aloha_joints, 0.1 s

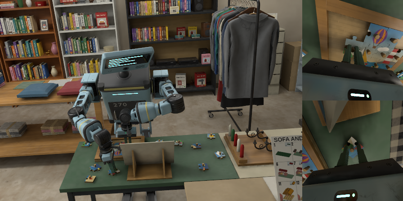R joints 112 9 -83 53 -94 81 132, 646 -48 23, -1 17 -99, 100 2 0, 26. L joints 122 18 -99 107 -94 81 -89, 435 21 39, 1 0 -100, 2 -100 0, 11. Torso joints 331. Base. Camera 1976 233 962, -93 -3 -38, -1 100 -6
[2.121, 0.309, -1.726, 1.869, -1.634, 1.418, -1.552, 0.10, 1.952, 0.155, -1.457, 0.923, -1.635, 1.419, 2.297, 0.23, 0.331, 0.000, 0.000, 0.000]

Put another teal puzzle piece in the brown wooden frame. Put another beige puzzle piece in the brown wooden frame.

[2.116, 0.307, -1.730, 1.866, -1.639, 1.416, -1.554, 0.00, 1.951, 0.154, -1.457, 0.921, -1.635, 1.419, 2.296, 0.23, 0.331, 0.000, 0.000, 0.000]
